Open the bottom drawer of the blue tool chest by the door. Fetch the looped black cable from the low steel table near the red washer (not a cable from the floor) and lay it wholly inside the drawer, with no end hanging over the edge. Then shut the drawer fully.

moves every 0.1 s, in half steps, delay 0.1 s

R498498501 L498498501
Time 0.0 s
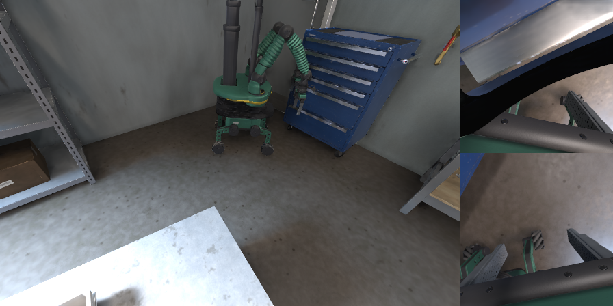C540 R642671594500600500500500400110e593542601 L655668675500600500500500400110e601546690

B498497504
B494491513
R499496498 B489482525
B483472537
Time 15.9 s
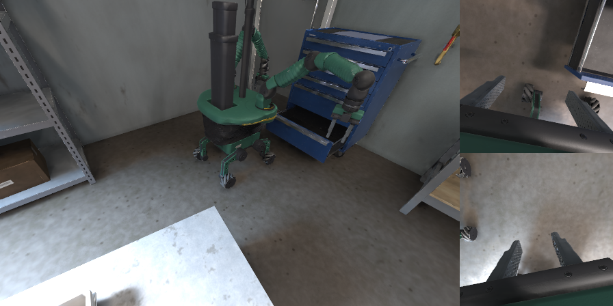C540 R632625432499600499582500442055e612559508 L581668680500600500562500422110e538545645

hold
R497498499 L498496501
R497500499
L497496499
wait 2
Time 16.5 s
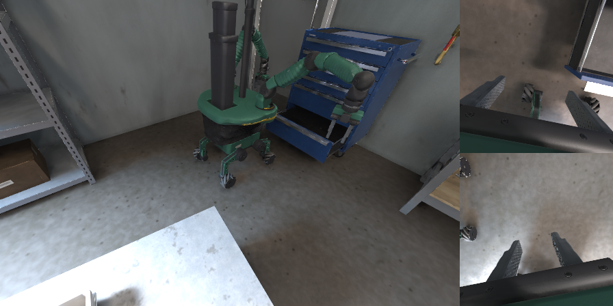C540 R632625432499600499582500442055e612559508 L581668680500600500562500422110e537545645

L498498501
B499500500
B496499500
L498496501 B491498499
B487497498
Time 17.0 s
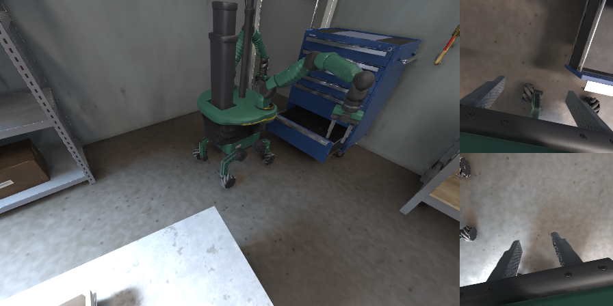C540 R632625432499600499582500442055e611559507 L580668680500600500562500422110e537545645

B483497498
B479496497
B474495497
B470494497
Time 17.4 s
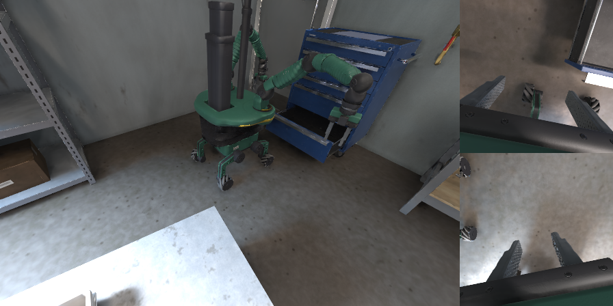C540 R626625425499600499581500442055e606559501 L576668674500600500561500421110e532545639

B466493496
B463492495
B459492495
B456491494
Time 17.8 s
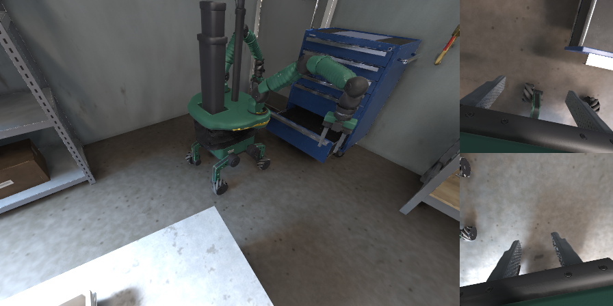C540 R614625412499600499581500441055e595559488 L568668661500600500560500420110e524545627

B452490494
B449490494
B446490493
B443489493
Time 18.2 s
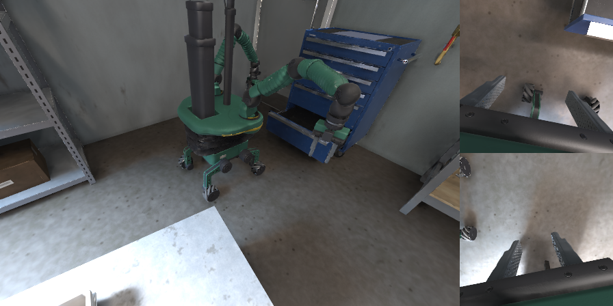C540 R595625392499600499579500439055e575559466 L553668642500600500559500419110e507545607

B441488493
B438487492
B436487492
B434487492
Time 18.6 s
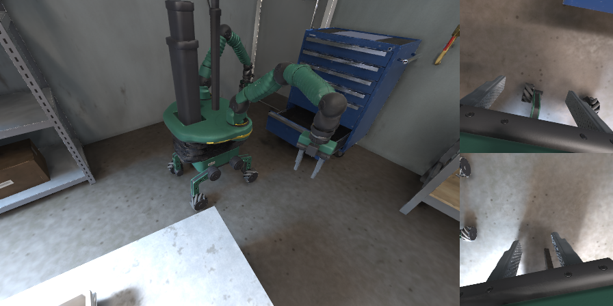C540 R576625373499600499578500438055e560559449 L539668624500600500557500418110e494545591

B432487491
B431486491
B430486492
B429486491
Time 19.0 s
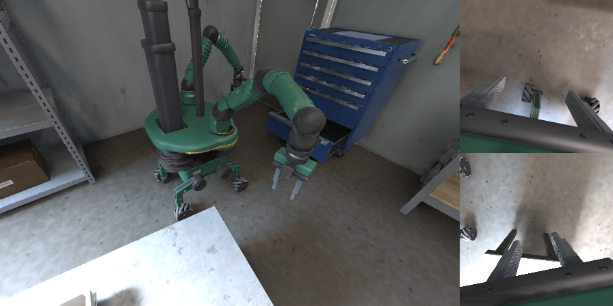C540 R551625348499600499576500436055e537559425 L521668600500600500555500416110e475545569

B428486491
B428486491
B427486491
B427485491
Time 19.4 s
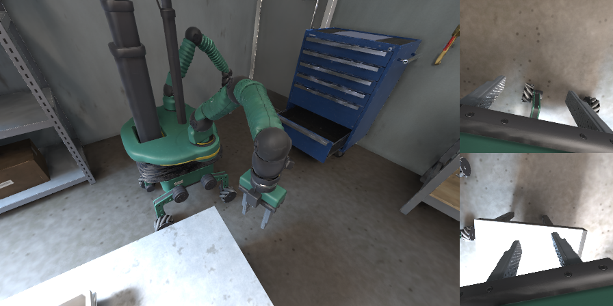C540 R523625323499600499575500433055e511559401 L500668576500600500553500415110e453545546

B428485491
B429486491
B429486491
B430486491
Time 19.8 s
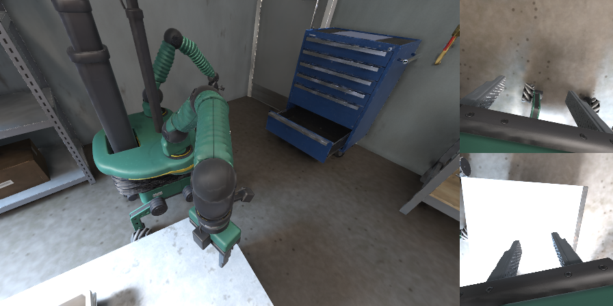C540 R495625298499600499573500431055e485559376 L479668551500600500550500414110e431545523

B431487492
B433487492
B435487492
B437487492
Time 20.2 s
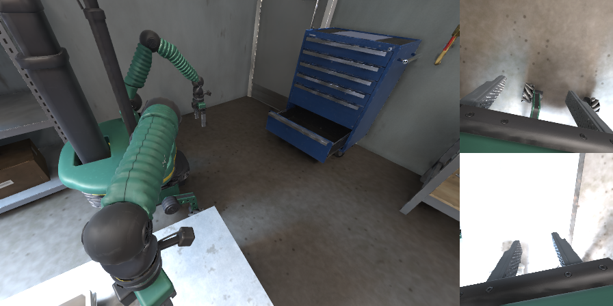C540 R464625273499600499571500429055e453559349 L455668526500600500548500412110e404545497

B439488492
B442489493
B445489493
B448489493
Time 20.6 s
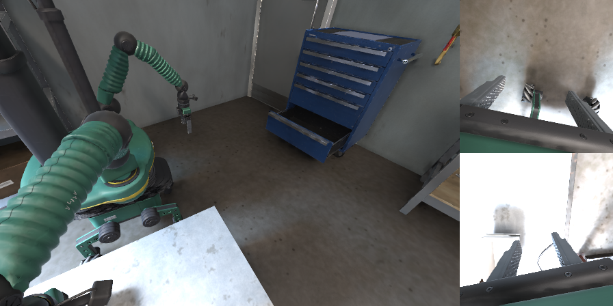C540 R442625256499600499569500428055e436559334 L439668510500600500546500411110e390545484

B450490494
B453491495
B457491495
B461492495
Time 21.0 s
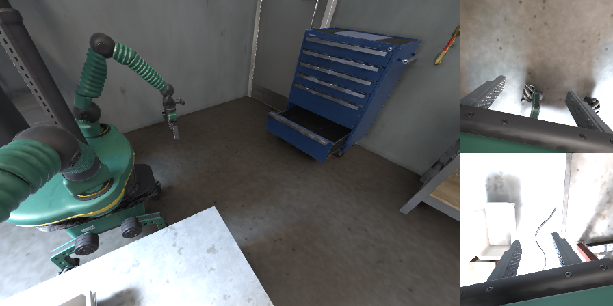C540 R421625240499600499568500427055e417559319 L423668494500600500544500410110e373545469

B465493495
B468494496
B472494497
B476495497
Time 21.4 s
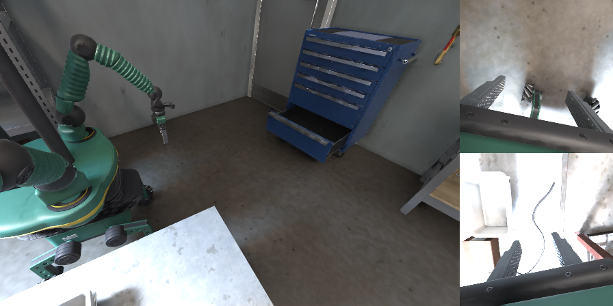C540 R404625228499600499567500426055e400559306 L410668482500600500543500410110e359545457

B481496497
B485497498
B489498499
B493499499
